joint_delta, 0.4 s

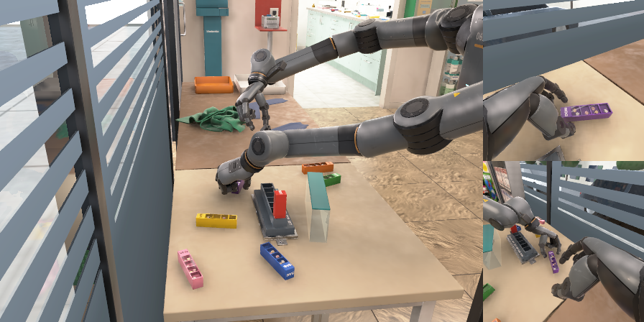R joints 52 70 -73 56 -31 62 125, 605 -338 152, -27 39 -88, 82 57 1, 28, tips 17 16 123, 26 76 125, 6 44 75, -13 40 67. L joints 62 -5 -67 32 48 -31 64, 678 -176 21, -12 -48 -87, -99 6 10, 28, tips 17 -15 124, 26 -77 125, 6 -44 75, -13 -40 67. Torso joints 697. Base. Camera 693 850 552, -3 -91 -40, -100 3 1

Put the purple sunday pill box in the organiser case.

R500500500500500500500499t500500500i500500500m500500500r500500500 L517486461463553523490499t500500500i500499500m500500500r500500500 B500500500
